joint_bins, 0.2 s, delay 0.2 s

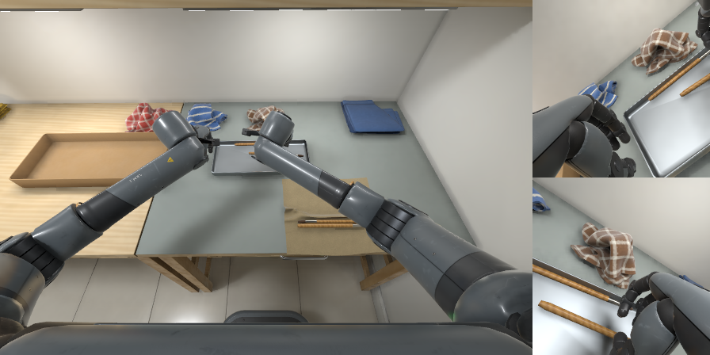R joints 42 15 -51 72 7 -74 72, 667 -40 39, 0 0 -100, 96 -27 0, 9, tips 17 28 107, 25 64 109, 6 44 75, -13 40 66. L joints 26 45 -41 105 23 -68 51, 611 192 80, 0 0 -100, -100 0 0, 20, tips 17 -29 123, 25 -65 125, 6 -65 124, -13 -40 66. Torso joints 664. Base. Head 0 54. Camera 123 0 629, 58 0 -81, 0 -100 0

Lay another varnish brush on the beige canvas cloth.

128 126 127 122 127 132 129 25 128 128 128 128 128 128 128 128 128 128 128 128 128 128 128 128 128 128 128 52 128 128 128 128 128 128 128 128 128 128 128 128 128 128 128 128 128 128
